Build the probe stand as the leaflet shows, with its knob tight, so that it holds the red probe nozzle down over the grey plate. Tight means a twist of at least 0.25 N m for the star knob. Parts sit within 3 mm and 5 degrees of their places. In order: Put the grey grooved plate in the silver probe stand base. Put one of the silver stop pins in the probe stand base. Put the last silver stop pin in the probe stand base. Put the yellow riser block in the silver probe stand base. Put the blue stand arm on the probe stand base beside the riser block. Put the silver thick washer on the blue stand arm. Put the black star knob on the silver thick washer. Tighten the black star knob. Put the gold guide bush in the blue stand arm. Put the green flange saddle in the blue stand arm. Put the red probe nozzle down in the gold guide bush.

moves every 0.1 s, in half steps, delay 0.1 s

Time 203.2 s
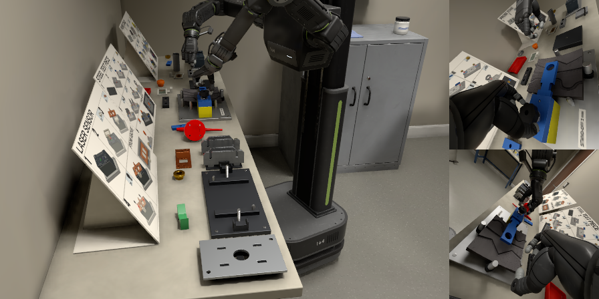C528 R466626678499600501492500400020t513517590i514562592m505537562r492534556l482533550e496577769 L479633622500600501584500446025t515486604i512435605m505462559r492467554l482467548e540535580

Lt498488499
Lt497489498
hold
hold
hold
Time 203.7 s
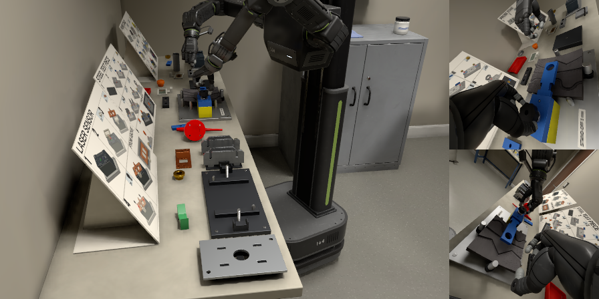C528 R466626678499600501492500400020t513517590i514562592m505537562r492534556l482533550e496577769 L479633622500600501584500446022t513484604i512437605m505462559r492467554l482467548e540535580

Lt498489498i502511498
hold
hold
Lt498489498
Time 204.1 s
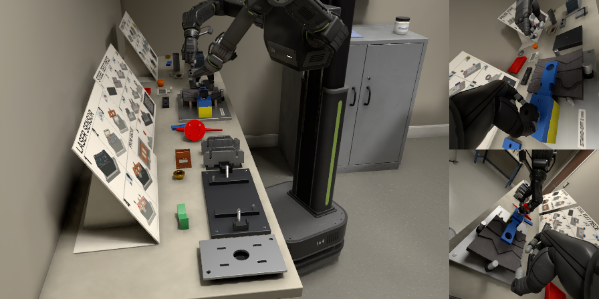C528 R466626678499600501492501400020t513517590i514562592m505537562r492534556l482533550e496577769 L479633622500600501584500446022t513484604i513437605m505462559r492467554l482467548e540535580

Lt501493499i501506499
Lt500500499i500499500
Lt500504500i500495500
hold
hold
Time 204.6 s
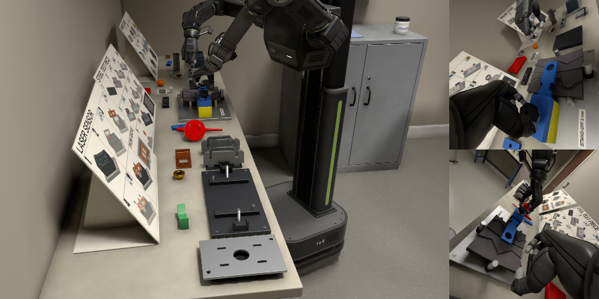C528 R466626678499600501492501400020t513517590i514562592m505537562r492534556l482533550e496577769 L479633622500600501584500446024t513486604i513436605m505462559r492467554l482467548e540535580

hold
Lt500501500
Lt501500500
Lt500501500m500501502r500500501
Lm500501503r500499502l500501502
Lm500501503
Lt500495500i500505500
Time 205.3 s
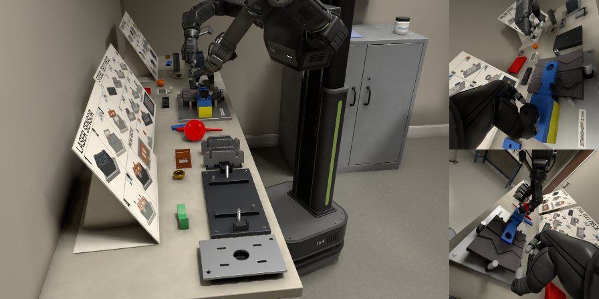C528 R466626678499600501492500400020t513517590i514562592m505537562r492534556l482533550e496577769 L479633622500600501584500446028t513488604i513432605m505463561r492467555l482467548e540535580

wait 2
Lt500501500i500504500
Lt500497500i500503500
Lt500492499i500507499m500500498r500500498l501499498
Lt500490499i500508499m500500497
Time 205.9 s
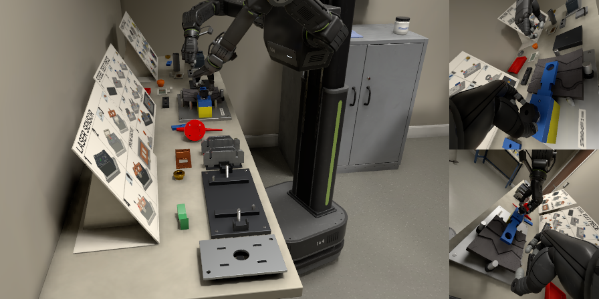C528 R466626678499600501492501400020t513517590i514562592m505537562r492534556l482533550e496577769 L479633622500600501584500446024t513486604i513436605m505463562r492466556l482468550e540535580

Lt501490499i501509499r500500497
Lm500500497l500500498
Lm500500497r500500498l500500498
Lr500500498
Lm500500497r500500498l500500498
